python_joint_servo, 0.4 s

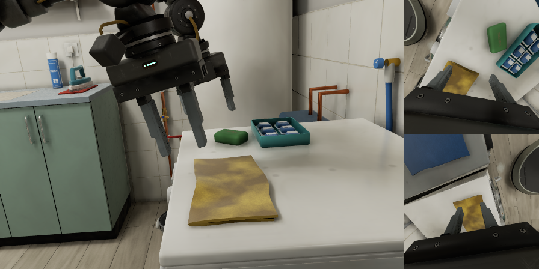R joints 110 20 -112 104 -70 2 91, 560 -154 138, 22 -1 -97, -97 13 -22, 40. L joints 105 15 -113 89 -70 2 94, 607 146 107, 22 4 -98, 91 35 22, 85. Torso joints 729. Camera 594 -564 266, -2 96 -28, 100 0 -7
right.servo_j([1.928, 0.343, -1.959, 1.814, -1.222, 0.039, 1.585])
right.gripper.move(0.040)
left.servo_j([1.830, 0.261, -1.970, 1.551, -1.224, 0.036, 1.649])
left.gripper.move(0.085)
torso.move(0.729)

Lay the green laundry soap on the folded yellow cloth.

right.servo_j([2.065, 0.499, -2.030, 1.809, -1.252, 0.320, 1.576])
left.servo_j([1.804, 0.298, -2.071, 1.219, -1.230, 0.299, 1.703])
torso.move(0.728)
